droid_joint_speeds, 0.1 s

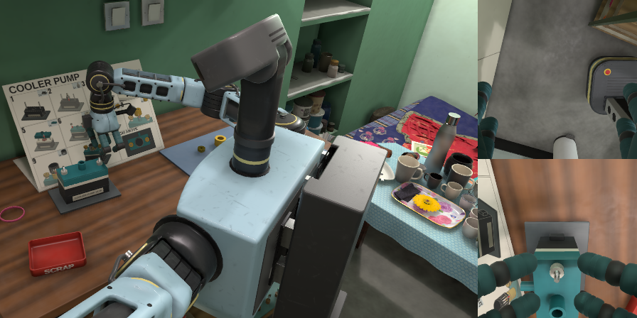R joints 81 37 -73 78 -100 100 66, 555 -214 125, 0 -1 -100, -89 45 0, 28, tips 18 -22 109, 19 22 109, -19 21 109, -19 -22 109. L joints 30 119 -27 112 -64 86 -83, 337 472 221, 0 0 -100, 0 -100 0, 112, tips 19 66 131, 19 -66 131, -19 -66 131, -19 66 131. Torso joints 642. Base. Camera -160 576 811, 32 -78 -55, -89 -44 11

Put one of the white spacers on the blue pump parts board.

[-0.10, 0.01, -0.04, 0.01, -0.05, -0.12, 0.00, 0.75, 0.000, 0.000, 0.000, 0.000, 0.000, 0.000, 0.000, 0.000, 0.000, 0.000, 0.000, 0.000, 0.00, 0.00, 0.00, 0.00, 0.00, 0.00, 0.00, 0.00, 0.000, 0.000, 0.000, 0.000, 0.000, 0.000, 0.000, 0.000, 0.000, 0.000, 0.000, 0.000, 0.000, 0.000, 0.000, 0.00]
